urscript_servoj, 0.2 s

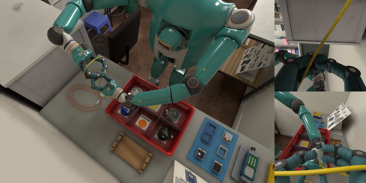R joints 70 66 -50 84 141 -68 8, 509 -141 1110, -1 89 -46, 97 13 23, 9, tips 0 -15 128, 12 11 131, -12 12 131. L joints 76 12 -78 50 18 43 -36, 509 -242 1010, 0 -99 14, 100 0 0, 0, tips 0 -1 125, 12 4 128, -12 4 128. Torso joints 487. Base. Camera 707 174 1620, -37 -26 -89, -56 83 -1
servoj([1.2280, 1.1553, -0.8730, 1.4577, 2.4634, -1.1869, 0.1420]) # right
rq_move(236) # right
set_thumb([0.000, -0.015, 0.128]) # right
set_index([0.012, 0.011, 0.131]) # right
set_middle([-0.012, 0.012, 0.131]) # right
servoj([1.3224, 0.2015, -1.3658, 0.8682, 0.3194, 0.7572, -0.6293]) # left
rq_move(255) # left
set_thumb([0.000, -0.001, 0.125]) # left
set_index([0.012, 0.004, 0.128]) # left
set_middle([-0.012, 0.004, 0.128]) # left
set_torso([0.487])
set_base([0.000, 0.000, 0.0000])

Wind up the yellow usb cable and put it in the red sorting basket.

servoj([1.2078, 1.1695, -0.8739, 1.4878, 2.5201, -1.2884, 0.1977]) # right
rq_move(255) # right
set_thumb([0.000, -0.013, 0.127]) # right
set_index([0.012, 0.008, 0.129]) # right
set_middle([-0.012, 0.009, 0.129]) # right
rq_move(254) # left
set_thumb([0.000, -0.013, 0.115]) # left
set_index([0.012, 0.015, 0.120]) # left
set_middle([-0.012, 0.015, 0.120]) # left
set_base([0.000, 0.000, -0.0001])
